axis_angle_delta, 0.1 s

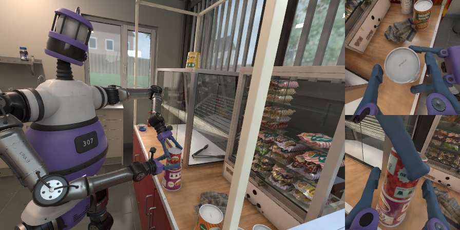R 483 258 960, 39 92 -7, 92 -39 0, 100. L 488 282 1008, 69 -16 -70, -22 -97 0, 100. Camera 803 -479 1427, -40 88 -25, 90 43 8

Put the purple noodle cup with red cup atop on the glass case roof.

right position: -0.7 -1.5 -0.5; rotation: 0.72 0.68 0.16 0.1
left position: -2.1 0.5 0.4
